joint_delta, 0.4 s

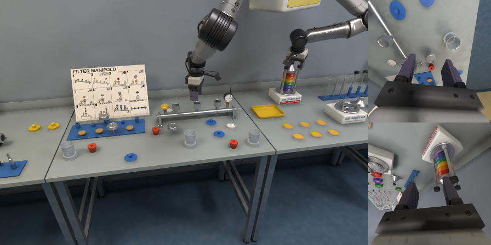R joints -57 23 -38 136 -42 -92 123, -10 -210 280, 9 -41 -91, 98 21 0, 53. L joints -50 54 -3 123 33 -62 66, 135 408 229, 0 0 -100, -57 82 0, 58. Torso joints 683. Base. Camera -671 1116 732, 67 -53 -52, -62 -78 -1

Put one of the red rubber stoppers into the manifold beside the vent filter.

R499500499499499500501500 L498501501500500501500500 B560608518
